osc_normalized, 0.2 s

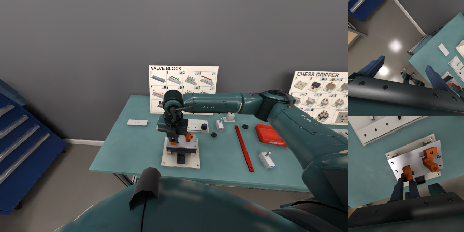R 396 -62 961, 0 0 -100, -37 -93 0, 15. L 403 400 1210, 24 8 -97, 34 -94 0, 110. Base. Head -10 45. Camera 109 -14 1396, 70 -12 -71, -17 -98 0

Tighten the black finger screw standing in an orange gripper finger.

[0.001, -0.005, -0.001, 0.001, -0.001, 0.336, 1.00, 0.000, 0.000, 0.000, 0.000, 0.000, 0.000, -1.00, 0.000, 0.000, 0.000, 0.000, 0.000]
